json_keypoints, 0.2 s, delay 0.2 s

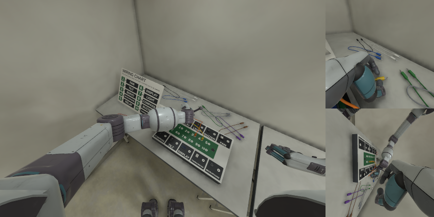R 326 -549 203, 82 0 -58, 7 99 10, 5, tips 24 40 133, 26 77 136, 9 54 93. L 702 -238 -2, 25 -52 -82, -90 -43 0, 8, tips 26 -38 132, 27 -79 135, 8 -54 93. Base. Head 0 51. Camera 132 1 740, 63 0 -77, 0 -100 0
{"right": {"points": [227.6, -548.8, 272.1, 324.6, -561.0, 201.5, 326.4, -536.2, 204.1], "thumb": [23.7, 40.1, 133.2], "index": [26.5, 77.3, 135.6], "middle": [8.9, 53.8, 93.0]}, "left": {"points": [672.7, -175.3, 96.6, 689.5, -243.6, -1.6, 715.0, -231.4, -1.7], "thumb": [25.7, -38.3, 132.2], "index": [26.7, -79.5, 134.6], "middle": [8.4, -54.4, 92.9]}, "base": [0.0, 0.0, 0.000], "head": [0.000, 0.888]}

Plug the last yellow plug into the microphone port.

{"right": {"points": [229.3, -549.1, 271.7, 326.3, -561.3, 201.0, 328.0, -536.4, 203.5], "index": [26.5, 77.2, 135.6], "middle": [8.9, 53.9, 92.3]}, "left": {"points": [673.6, -175.6, 89.5, 693.5, -242.1, -9.0, 713.1, -232.7, -9.0], "thumb": [24.7, -42.1, 131.1], "index": [26.7, -74.3, 133.5], "middle": [8.4, -54.4, 88.1]}, "base": [0.1, 0.2, 0.000], "head": [-0.001, 0.885]}
